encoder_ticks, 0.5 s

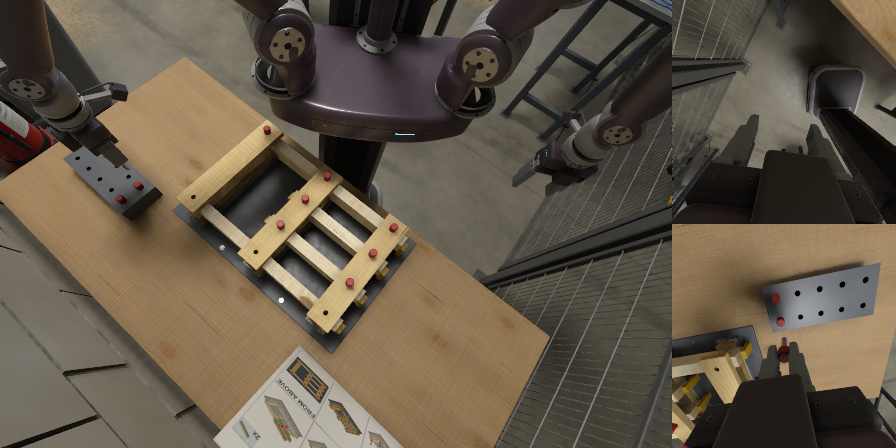R joints 65 30 17 103 0 29 -29, 221 -540 168, 0 -1 -100, -59 -81 1, 16. L joints 59 13 28 129 0 10 -71, 187 403 156, 0 0 -100, -20 -98 0, 69. Torso joints 786. Base. Camera 562 -85 768, -36 4 -93, -6 100 7
2791,2390,2241,3222,2044,2379,1719,16,2722,2201,2365,3511,2044,2164,1245,69,786,0,0,2048

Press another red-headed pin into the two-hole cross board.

2612,2230,2290,3407,2048,2311,1894,0,2722,2201,2365,3510,2047,2165,1241,69,786,0,0,2048
